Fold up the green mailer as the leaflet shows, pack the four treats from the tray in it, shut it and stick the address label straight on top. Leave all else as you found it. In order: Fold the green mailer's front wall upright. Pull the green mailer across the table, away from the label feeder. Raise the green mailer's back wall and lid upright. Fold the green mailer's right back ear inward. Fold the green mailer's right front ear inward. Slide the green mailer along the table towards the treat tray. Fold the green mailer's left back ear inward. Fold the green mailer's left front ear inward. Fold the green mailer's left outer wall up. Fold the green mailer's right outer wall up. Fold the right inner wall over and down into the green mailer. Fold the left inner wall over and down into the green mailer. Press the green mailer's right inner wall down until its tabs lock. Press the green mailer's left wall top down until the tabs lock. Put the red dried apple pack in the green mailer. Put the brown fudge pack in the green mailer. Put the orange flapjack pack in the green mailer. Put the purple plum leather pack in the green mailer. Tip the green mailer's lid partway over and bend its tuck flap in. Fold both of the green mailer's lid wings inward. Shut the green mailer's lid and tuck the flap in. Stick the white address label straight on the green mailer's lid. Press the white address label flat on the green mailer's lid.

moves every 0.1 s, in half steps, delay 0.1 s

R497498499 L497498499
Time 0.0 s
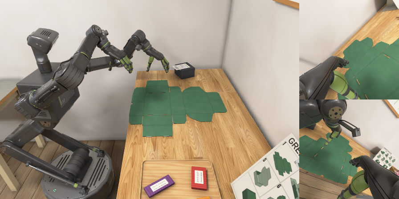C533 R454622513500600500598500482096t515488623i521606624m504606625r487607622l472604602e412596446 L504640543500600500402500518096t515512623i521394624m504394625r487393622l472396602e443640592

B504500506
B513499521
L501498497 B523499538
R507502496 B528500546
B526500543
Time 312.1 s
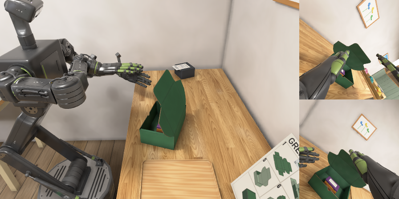C533 R466620475556583498583444496029t555604574i527644597m504653602r482645597l460623586e427589401 L468637505496500400400499504028t555396575i527357597m504350606r482355597l460377585e384658594

R485498520500492500500 L475498519500492500500 B508507477
R483498521500492500500 L473496521500490500500 B509507477
R483500521500490500500 L471496522500490500500 B509508476
R485500520500490500500e503494508 L474498522500492500500 B509508476
R485498520500490500500 L473498521500492500500 B509508476
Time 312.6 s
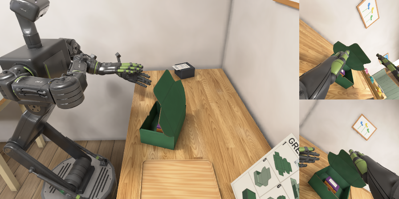C533 R466620475556583498583444497029t555604574i527644597m504653602r482645597l460623586e426589401 L468637505497500400400500503028t555396575i527357597m504350606r482355597l460377585e388655601

R483496521500490500500 L473498521499492498500 B508507478
R483496518500492500500 L472498519499492498500 B508507478
R484498516500492500500 L473496518500492500500 B508506479
R487498516502492499500 L477496516500492500500 B507506481
R488498515502492499500 L481498515500494500500 B506506483
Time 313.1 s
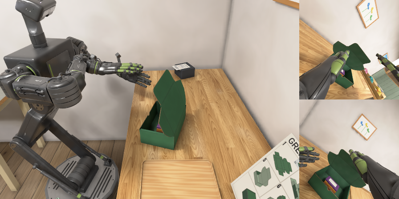C533 R466620475556583497583444497029t555604574i527644597m504653602r482645597l460623586e424589400 L468637505496500400400500504028t555396575i527357597m504350606r482355597l460377585e391653605

R488498515500494500500 L480498513500494500500 B506505484
R490498514500494500500 L483496514500494500500 B505504486
R491498508 L487498509500496500500 B504504488
R492498506500498500500 L489498505500498500500 B503503490
R493498507500498500500 L491498504500498500500 B503502493
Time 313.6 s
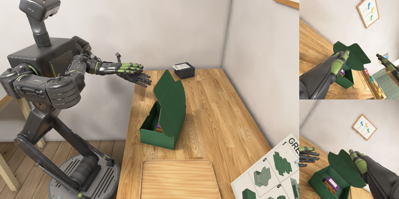C533 R466620475556583498583444496029t555604574i527644597m504653602r482645597l460623586e423589400 L468637505496500400400500504028t555396575i527357597m504350606r482355597l460377585e392652606

R495498503500498500500 L492496503
B501501499
hold
hold
hold
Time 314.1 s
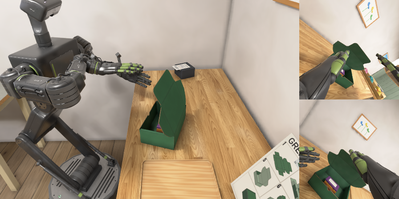C533 R466620475556583497583444496029t555604574i527644597m504653602r482645597l460623586e424589400 L468637505496500400400500504028t555396575i527357597m504350606r482355597l460377585e392652606

Rt505497502i500498503m500499501
Rt520478514i499489512m500492508r500489510l500498502
Rt520449532i498478520m501478517r502449523l503475516
Rt496422545i498469522m502464520r506408502l512434512
Rt453409538i498478514m502462515r507411462l517422481
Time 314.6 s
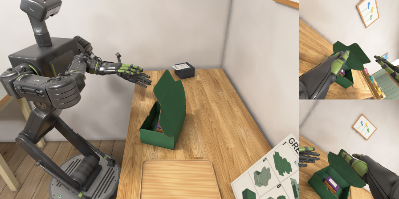C533 R466620475556583497583444496045t576573595i525628612m505639614r483614617l462609597e424589400 L468637505496500400400500504028t555396575i527357597m504350606r482355597l460377585e393652606

Rt442429519i499483508r505447447l514443461
Rt456460504i499492504
Rt480483497
Rt493494498r500500497l502500494
Rl501501496
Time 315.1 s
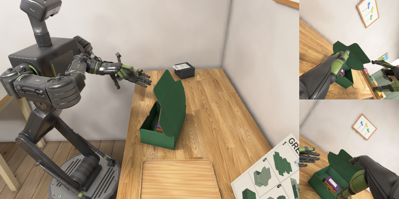C533 R466620475556583497583444496096t517490624i524606624m506607625r490540567l478538564e424589400 L468637505496500400400500504028t555396575i527357597m504350606r482355597l460377585e393652606

hold
R499496498t499501500i500499500m500498500 L499498498502502496500
R499490498500502500500 L499498498506504491500
R499484498t500502501i500498501m500497500 L501498497512508485500e537460530
R499478498500504500500t500502501 L501498494515512480500e546456529
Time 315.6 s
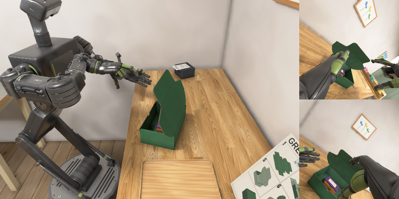C533 R466619475556583497583444496096t515489623i523605624m506605625r490541566l479539560e424589400 L468637505493503400400504507028t555396575i527357597m504350606r482355597l460377585e395649608

R501474497501506502500t500503501i500496501m500497500 L502500492518514473500
R502474496501506502500i500497501 L502502489520514472500
R504476495t500502501 L504502488520514472500
R507476496500504500500t500511502i500496501m500493501r500500498l500500498 L504504485520514472500
R508478494500506500500t500504501i500497501m500498501r501500500l500500499 L506508484520514472500
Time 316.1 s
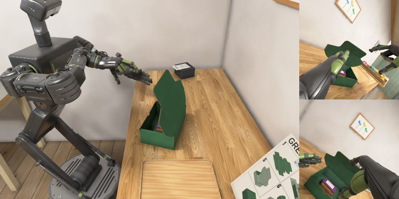C533 R467613474555583495583445492095t515492624i523602626m506602625r490541566l479539560e424585402 L469639503484523404405524522028t555396575i527357597m504350606r482355597l460377585e404644611

R509480496501506502500t500514502i500495501m500493500r500500498l500500498 L507510481520514472500
R511482495501506502500t500498499i500498499m500498500r500500501l501500501 L507512478518514473500
R511482495i500500499 L508512476520516472500
R513482494500504500500t500495498i500500499m500498500 L509514474520514472500
R514484493500506500500t500500499i500498500 L509516474520514472500
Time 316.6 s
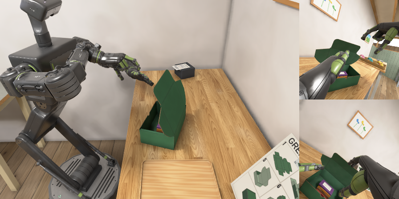C533 R471609474554584493583446488084t515498625i523597626m506596625r490540566l479539560e424583403 L471643498480545413418541540028t555396575i527357596m504350606r482355597l460377585e413647607

R513488494500506500500t500506501m500496500r500500499l500500499 L508518473520514472500
R513490494500504500500t500501500i500499500m500498500r500499500l500501500e499488503 L508518473519514471500
R516490492501504502500t500503500i500497500m500496500 L507518471517514472500
R518492491501506502500t500501499 L509520470518514473500
R518494491500506500500m500496500 L510524469520514472500
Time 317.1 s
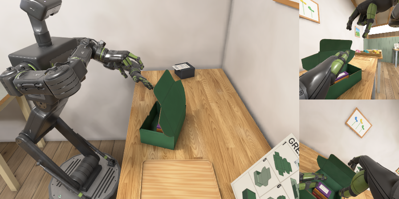C533 R476606472552585490583447484076t515501625i523593626m506591625r490540566l479540560e424581403 L474649491483564425437551558028t555396575i527357596m504350606r482355597l460377585e424649601

R519496492500504500500t500503500i500497500r500501500l500499500 L510524469520514472500
R523496492500506500500t500504500m500496500 L512528468520514472500
R527496489501508502500t500505500i500497500 L514534464520514472500
R533498485501508502500i500497500m500495500 L518542459518514473500
R544500483501510502500t500504500 L524552453518514473500
